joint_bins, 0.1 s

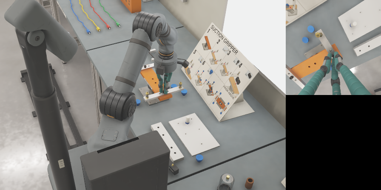R joints 34 17 43 94 -13 50 -166, 442 -408 118, 0 0 -100, -98 -21 0, 11. Torso joints 849. Base. Camera -695 229 1273, 67 -31 -67, -42 -91 0

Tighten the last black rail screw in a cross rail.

128 129 128 128 128 129 131 1 128 128 128 128
